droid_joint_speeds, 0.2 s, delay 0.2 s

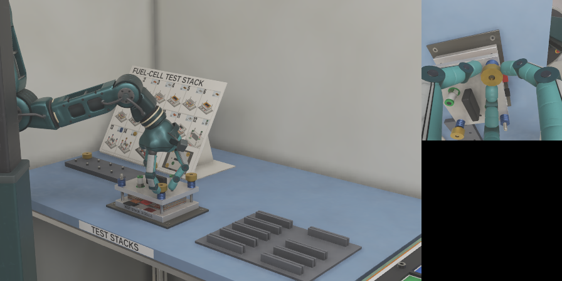R joints 92 3 105 7 -68 170, 80 -385 90, 0 0 -100, -14 99 0, 30, tips 0 -24 151, 19 11 151, -20 12 151. Torso joints 833. Base. Camera -1459 -525 641, 96 1 -27, 1 -100 0

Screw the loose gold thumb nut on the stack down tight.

[0.08, 0.03, -0.04, 0.29, -0.07, -0.43, 0.80, 0.000, 0.000, 0.000, 0.000, 0.000, 0.000, 0.000, 0.000, 0.000, 0.000, 0.000, 0.000, 0.00]
